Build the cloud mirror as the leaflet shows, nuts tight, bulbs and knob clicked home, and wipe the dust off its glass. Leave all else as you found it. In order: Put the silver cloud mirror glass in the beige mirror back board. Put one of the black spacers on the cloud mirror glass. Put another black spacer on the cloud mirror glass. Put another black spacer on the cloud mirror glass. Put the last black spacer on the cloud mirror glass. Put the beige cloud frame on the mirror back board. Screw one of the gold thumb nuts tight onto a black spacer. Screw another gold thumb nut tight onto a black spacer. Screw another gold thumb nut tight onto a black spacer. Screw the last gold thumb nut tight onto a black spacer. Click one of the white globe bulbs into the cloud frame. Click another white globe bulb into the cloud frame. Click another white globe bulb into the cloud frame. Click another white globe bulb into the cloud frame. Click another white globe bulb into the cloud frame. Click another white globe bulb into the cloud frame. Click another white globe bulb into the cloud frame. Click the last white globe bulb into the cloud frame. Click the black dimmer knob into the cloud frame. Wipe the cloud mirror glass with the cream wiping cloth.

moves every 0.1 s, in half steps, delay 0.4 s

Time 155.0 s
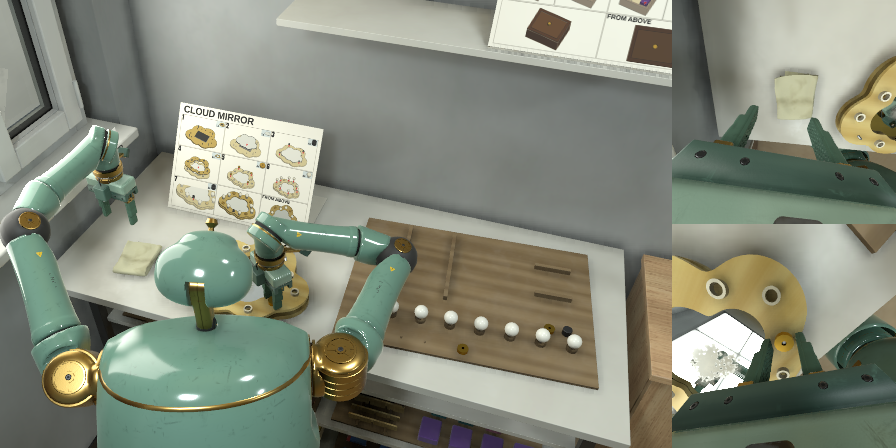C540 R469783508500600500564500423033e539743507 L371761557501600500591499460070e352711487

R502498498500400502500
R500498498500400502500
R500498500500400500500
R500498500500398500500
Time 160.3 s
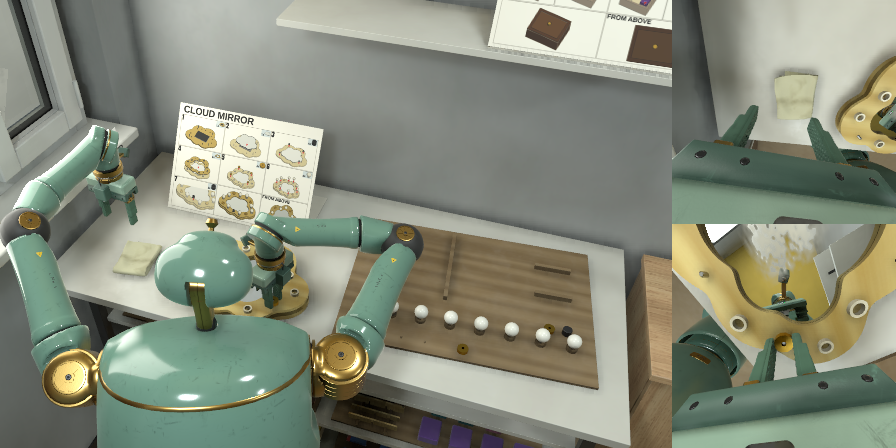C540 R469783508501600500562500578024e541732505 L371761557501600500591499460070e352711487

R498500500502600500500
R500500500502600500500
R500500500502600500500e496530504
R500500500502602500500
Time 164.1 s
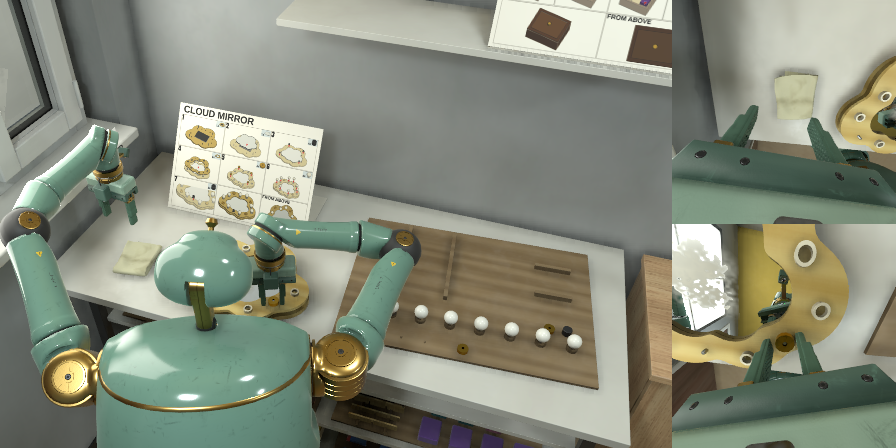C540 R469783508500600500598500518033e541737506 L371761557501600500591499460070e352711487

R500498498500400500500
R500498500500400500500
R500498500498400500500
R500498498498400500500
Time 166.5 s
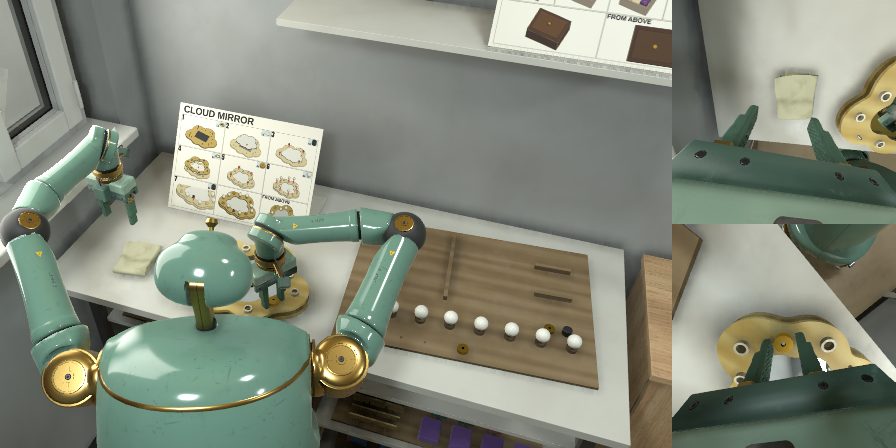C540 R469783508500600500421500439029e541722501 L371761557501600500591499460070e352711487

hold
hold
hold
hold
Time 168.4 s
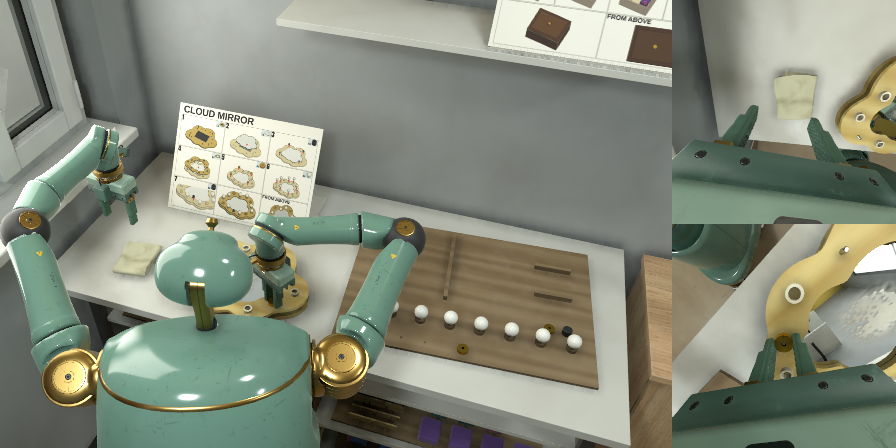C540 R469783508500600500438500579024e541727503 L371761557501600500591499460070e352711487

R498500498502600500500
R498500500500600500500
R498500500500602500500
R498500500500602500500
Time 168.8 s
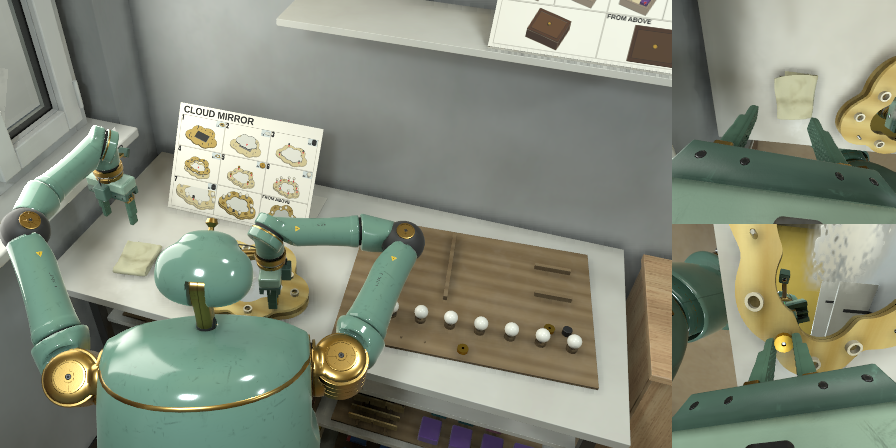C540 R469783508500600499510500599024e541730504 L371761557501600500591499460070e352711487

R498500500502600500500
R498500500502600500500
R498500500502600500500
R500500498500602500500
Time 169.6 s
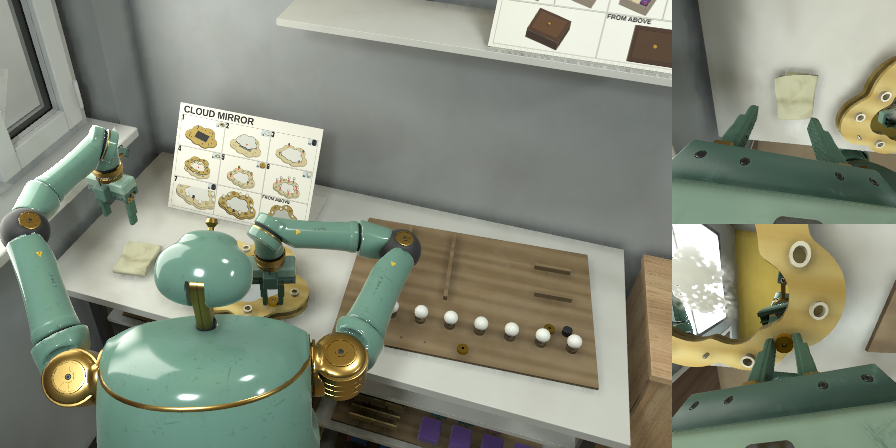C540 R469783508501600500600499494026e540738506 L371761557501600500592499460070e352711487

R500500500502602500500
R500500500502602500500
R500500500500600500500
R500500500500588500500e490528505
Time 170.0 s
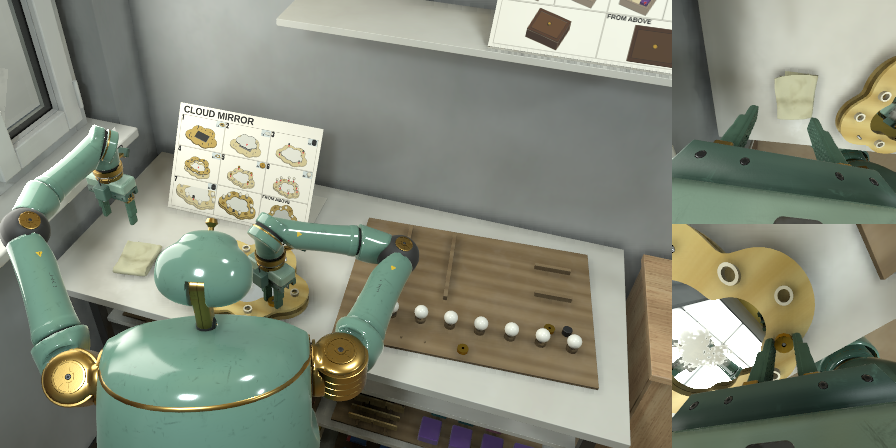C540 R469783508500600500567500426026e540743507 L371761557501600500591499460070e352711487

R500500500500570500500
R500500500500546500500
hold
R500500500500504500500
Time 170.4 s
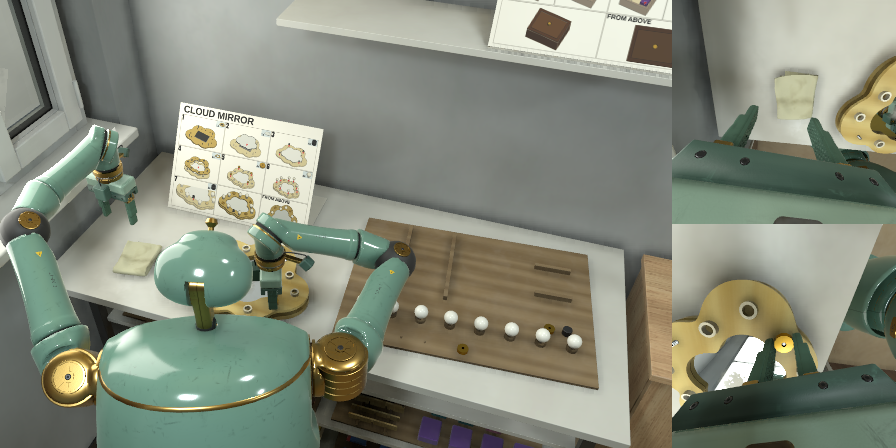C540 R469783508500600500497500400026e539748507 L371761557501600500592499460070e352711487

hold
hold
hold
R500498500500498500490
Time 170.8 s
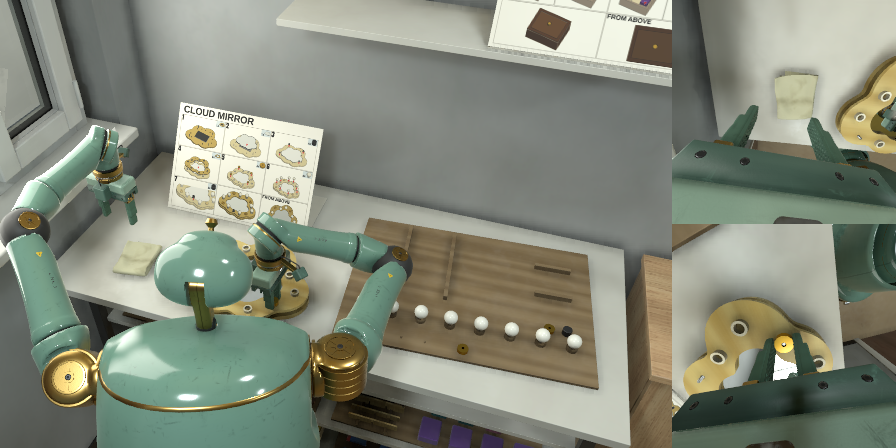C540 R469783508500600500462500407025e538752508 L371761557501600500591499460070e352711487

hold
hold
hold
hold
hold
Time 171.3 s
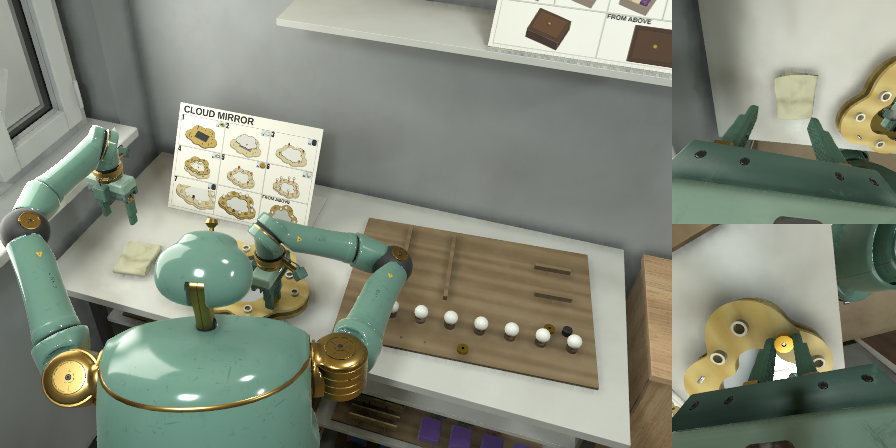C540 R469783508500600500462500408024e538752508 L371761557501600500591499460070e352711487

R500498500500506500500
R500498500500520500500
R500498500500530500500
R500498498502532500500
R500498498502524500500
R500498498500512500500
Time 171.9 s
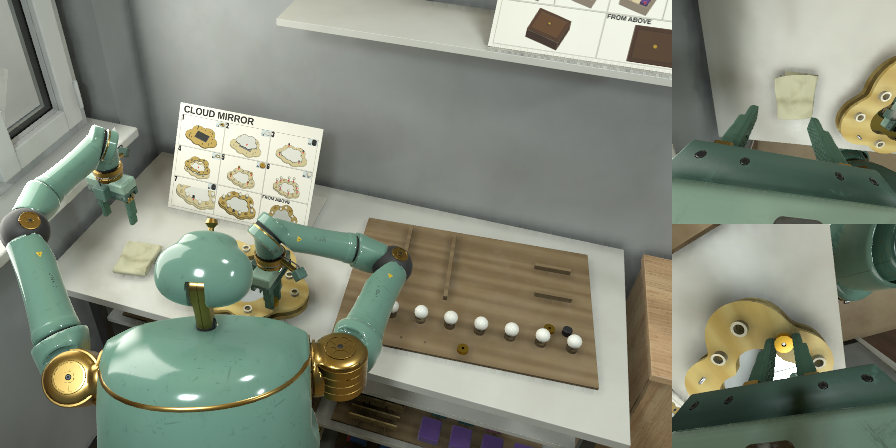C540 R469783508500600499458500409024e537752508 L371761557501600500591499460070e352711487

hold
hold
hold
hold
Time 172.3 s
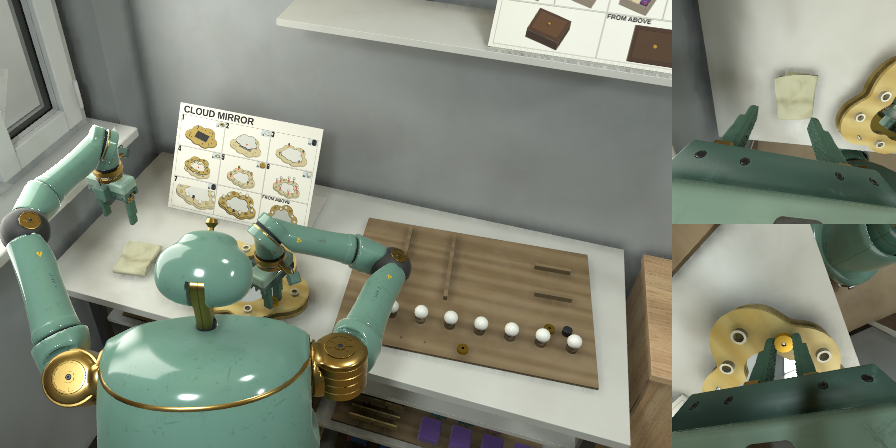C540 R469783508500600500442500419023e537753508 L371761557501600500591499460070e352711487

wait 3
R500498498500502500515
R502498498500502500510
hold
hold
R500500498500490500500
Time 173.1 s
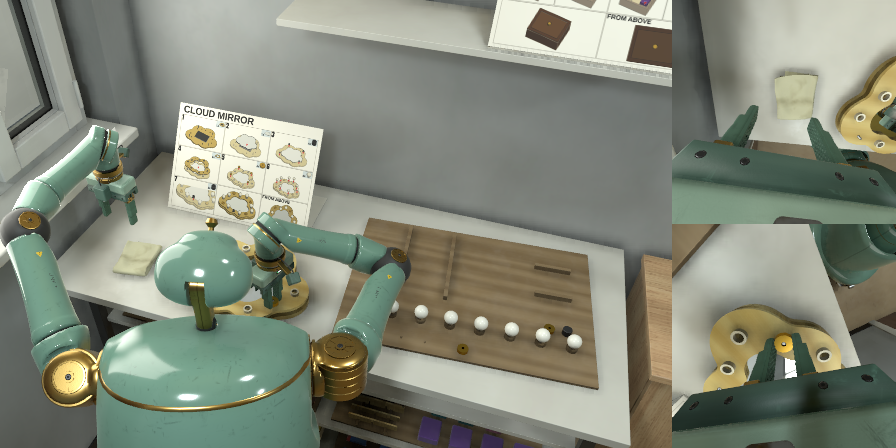C540 R469783508500600500441500419026e537753508 L371761557501600500591499460070e352711487

R500500500500470500500
R500498500500444500500
R500498500500418500500
R500498498500404500500
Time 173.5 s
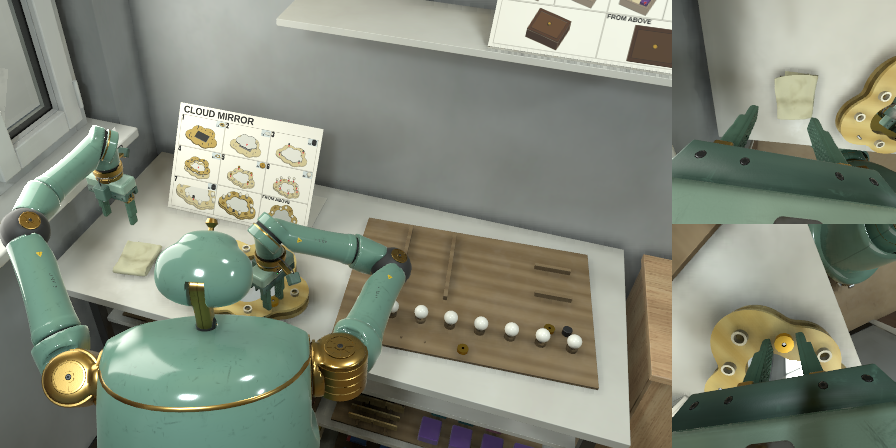C540 R469783508500600500442500419033e537753508 L371761557501600500591499460070e352711487

R500498498500398500500
R500498498500398500500
R500498500500398500500
R500498500500408500500
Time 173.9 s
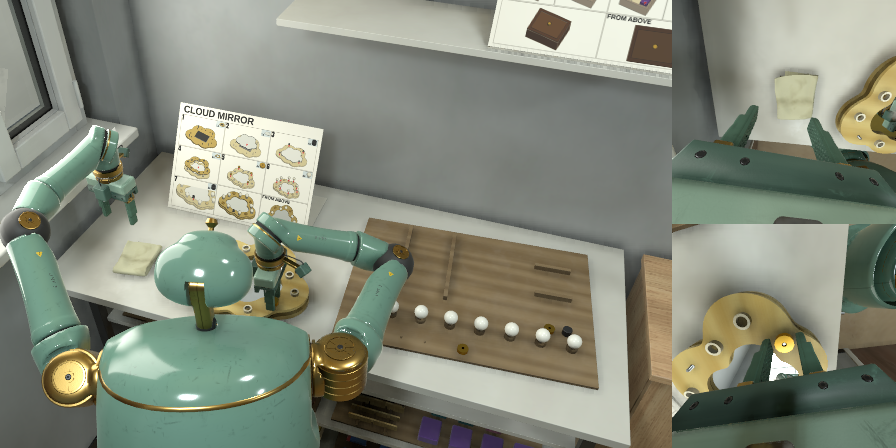C540 R469783508500600500487500401033e538750508 L371761557501600500591499460070e352711487

R500498498500428500500
R500500498500452500500
R500500500500478500500
hold
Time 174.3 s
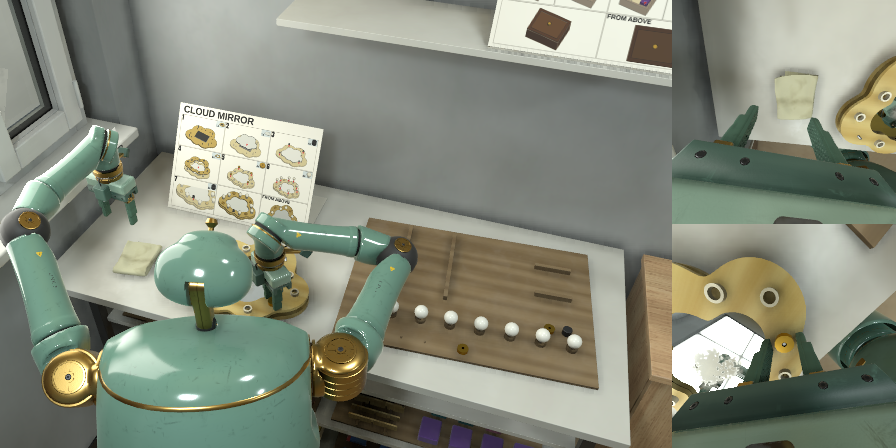C540 R469783508501600500560500420033e539744507 L371761557501600500591499460070e352711487

hold
R502498498500502502495
hold
R500498498500500500500
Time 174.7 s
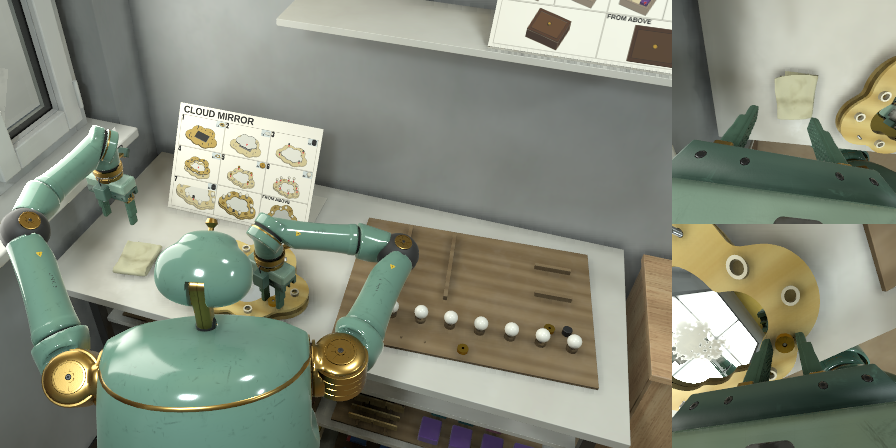C540 R469783508501600500581499441033e540741507 L371761557501600500591499460070e352711487

hold
R500500498500500500472
hold
hold
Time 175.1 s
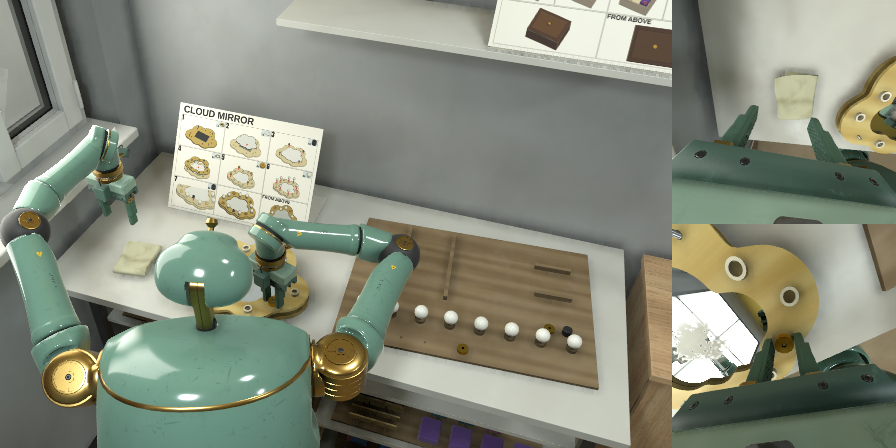C540 R469783508500600500581500441028e540741506 L371761557501600500591499460070e352711487

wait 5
R500500500500510500500
R500500500500522500500
R500500500500534500500
R500500500500542500500
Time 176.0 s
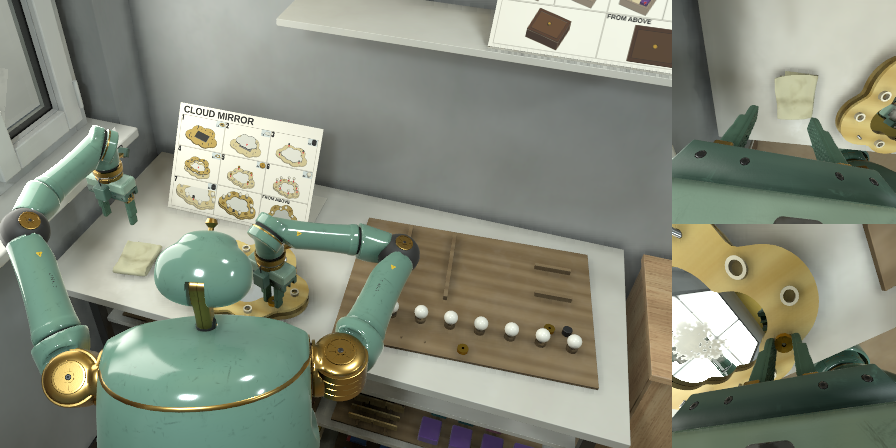C540 R469783508500600500581500441023e540741506 L371761557501600500591499460070e352711487

R500500500502548500500
R500498500502548500500
R500498498500538500500
R500500498500528500500
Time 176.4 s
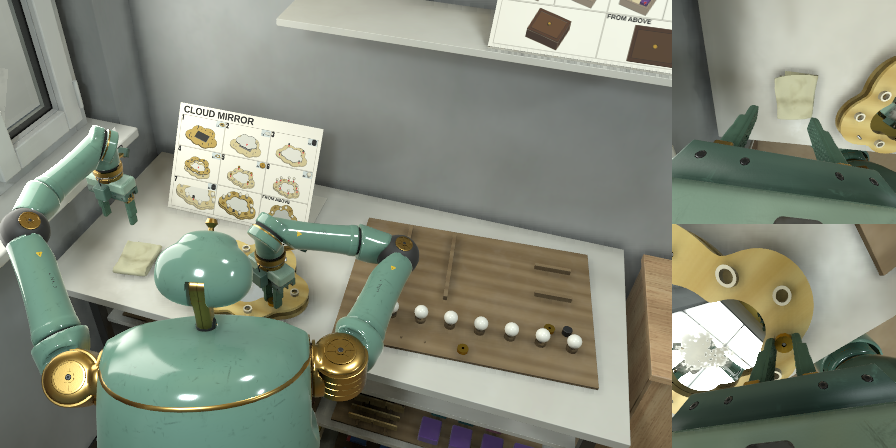C540 R469783508500600499569500428023e540742507 L371761557501600500591499460070e352711487

R500500500500518500500
hold
hold
hold
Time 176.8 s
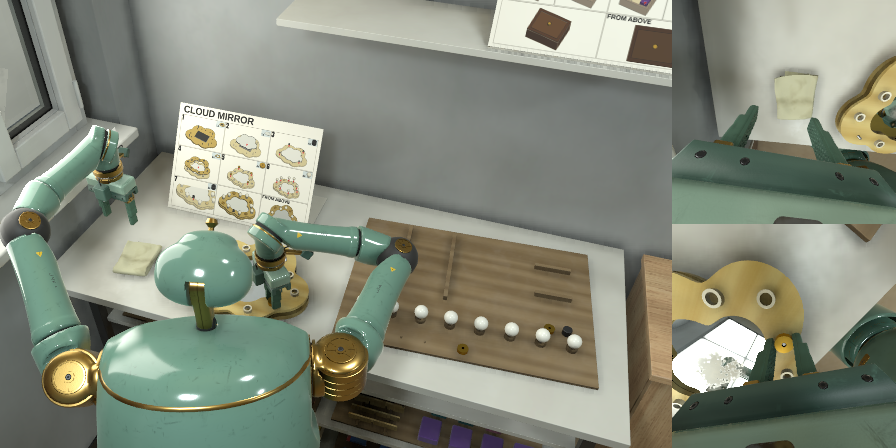C540 R469783508500600500545500411025e540744507 L371761557501600500591499460070e352711487

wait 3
R500498498500512500500
R500498498500524500500
R500498498500538500500
R500498500500550500500
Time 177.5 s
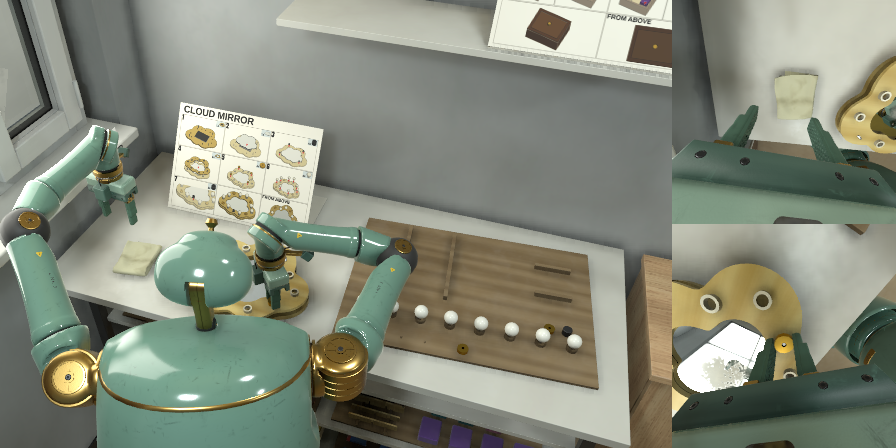C540 R469783508500600500541500409025e540745507 L371761557501600500591499460070e352711487

R500500500500552500500
R500500500500552500500e492520503
R500500500500552500500
R498500500502548500500
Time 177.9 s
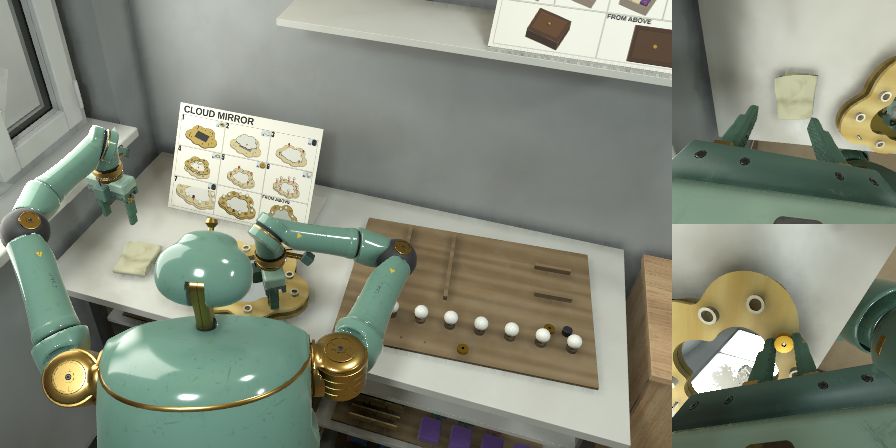C540 R469783508500600500521500402025e539746507 L371761557501600500591499460070e352711487

R498500500502540498500
R500500500500532500500
R500500500500520500500
R502500500500508500500
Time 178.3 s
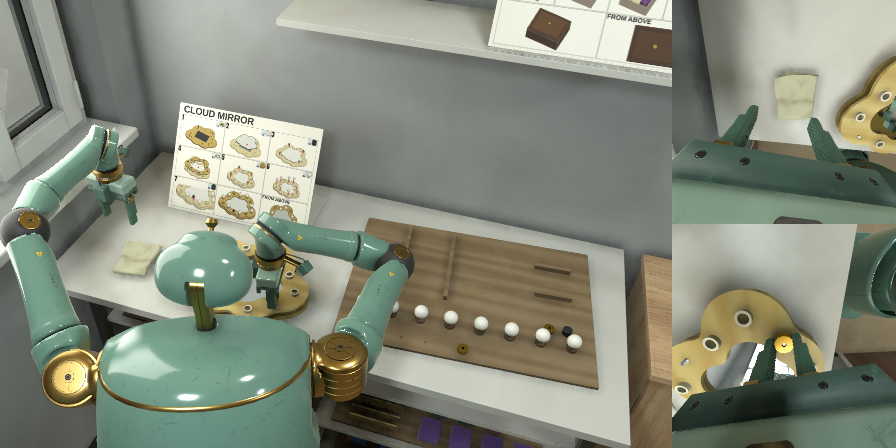C540 R469783508500600500482499402024e538750508 L371761557501600500591499460070e352711487

hold
hold
hold
hold
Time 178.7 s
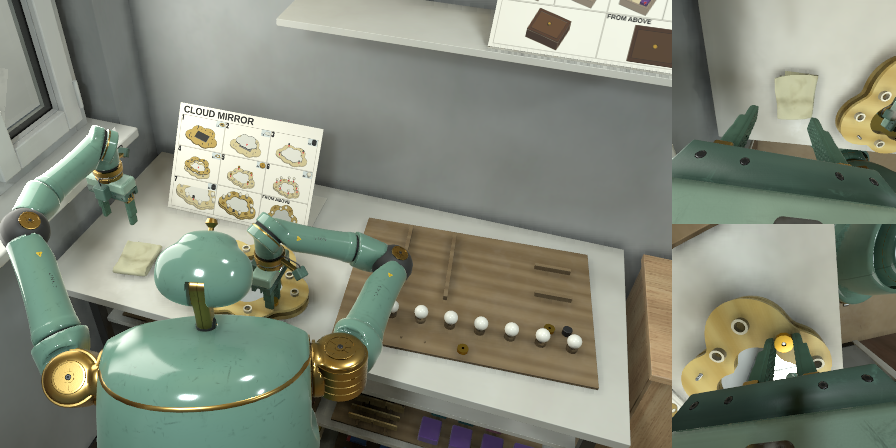C540 R469783508500600500464500407025e537751508 L371761557501600500592499460070e352711487

hold
R500500498500502500514
R500500498500502500511
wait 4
R500496500
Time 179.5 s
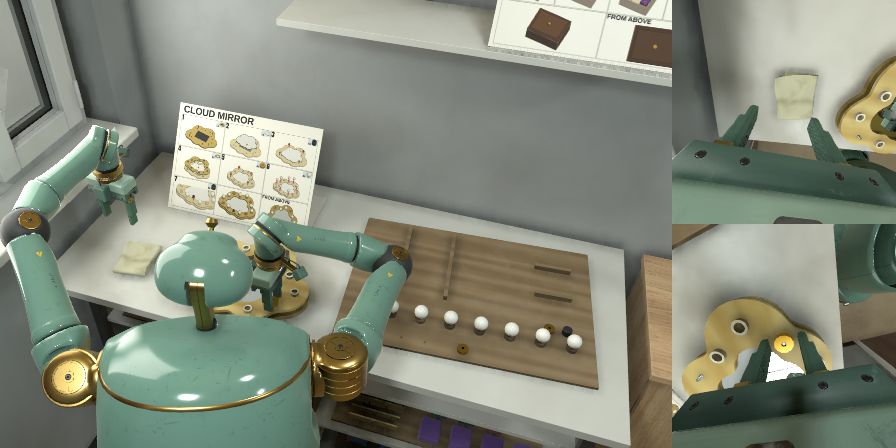C540 R469783508500600500463500407037e537751508 L371761557501600500591499460070e352711487

R500490500
R502480498
R502470498
R500468500500494500500
R500474500500486500500
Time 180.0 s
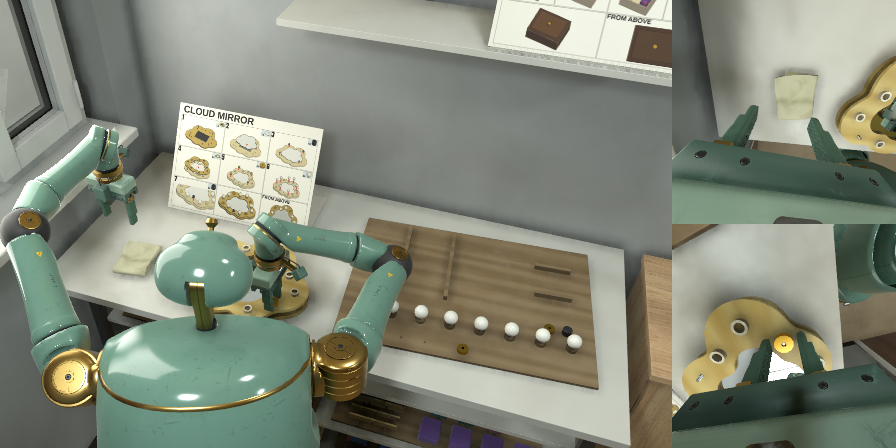C540 R469783508500600500463500407036e537750508 L371761557501600500591499460070e352711487

R502476498500478500500
R504474498500470500500
R510476497500466500500
R518486495500464500500
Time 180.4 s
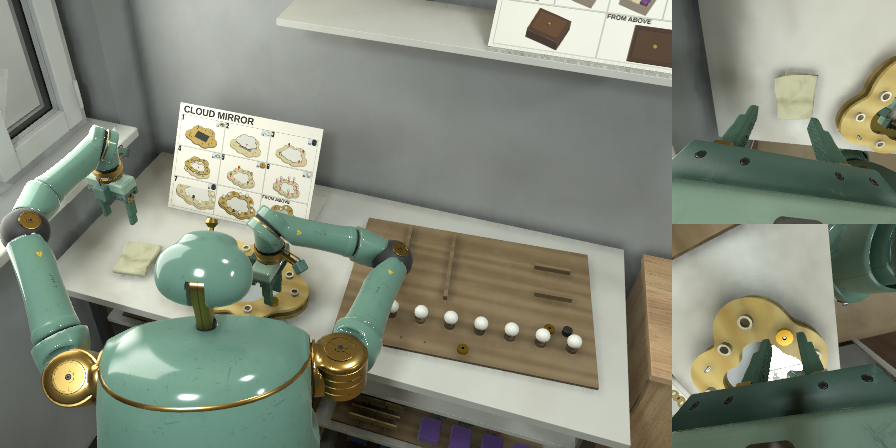C540 R469777508500600500467500406036e537746508 L371761557501600500591499460070e352711487

R524496494500462500500
R528500494500464500500
R530500494500464500500
R530500494500464500500
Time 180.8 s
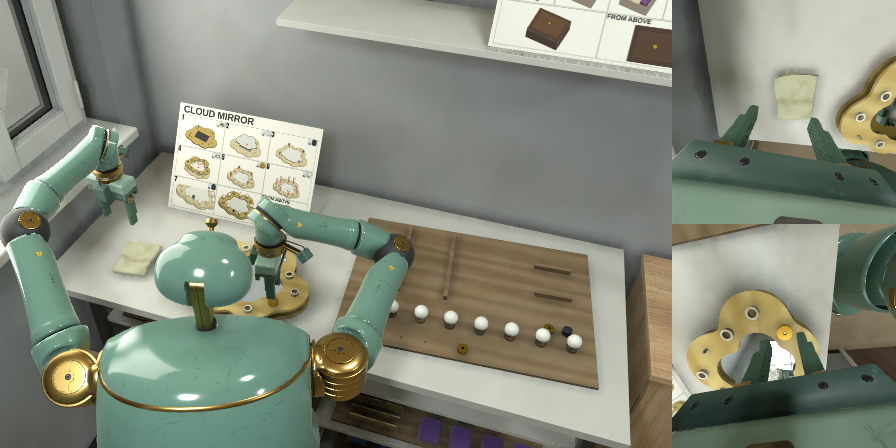C540 R470773508500600500485500401036e538742507 L371761557501600500591499460070e352711487

R530498494500464500500
R530498494500464500500
R530500494500464500500
R530500494500464500500
